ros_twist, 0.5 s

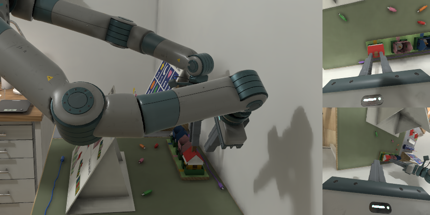R 691 -318 1021, -5 65 -76, -5 75 65, 0. L 725 -33 924, 0 0 -100, 2 100 0, 26. Base. Camera 393 -1230 1412, 17 94 -29, 99 -16 5

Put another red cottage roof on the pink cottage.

right_twist: {linear: {x: 0.000, y: 0.000, z: 0.000}, angular: {x: 0.00, y: 0.00, z: 0.00}}
right_gripper: {position: 0.000}
left_twist: {linear: {x: 0.000, y: 0.000, z: 0.016}, angular: {x: 0.00, y: 0.00, z: 0.00}}
left_gripper: {position: 0.026}
cmd_vel: {linear: {x: 0.000, y: 0.000}, angular: {z: 0.000}}
